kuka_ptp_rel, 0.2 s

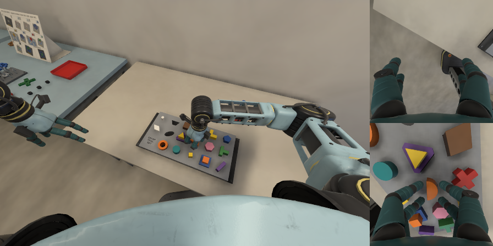R joints 63 39 -81 122 -113 93 -51, 358 -88 46, 0 0 -100, 66 -75 0, 29, tips 19 -22 130, 19 23 131, -19 22 130, -19 -22 131. L joints 87 91 -83 118 -88 94 -63, 378 399 164, 0 0 -100, 0 -100 0, 112, tips 19 66 131, 19 -66 131, -19 -66 131, -19 66 131. Torso joints 730. Base. Camera 123 -7 561, 55 -7 -83, -13 -99 0

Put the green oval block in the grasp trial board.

R: PTP_REL {A1 0.86, A2 6.85, A3 2.71, A4 4.42, A5 3.20, A6 0.72, A7 -0.83}
R: GRIP(30.1)
L: PTP_REL {A1 0.03, A2 -0.01, A3 0.03, A4 0.09, A5 0.00, A6 0.05, A7 0.11}
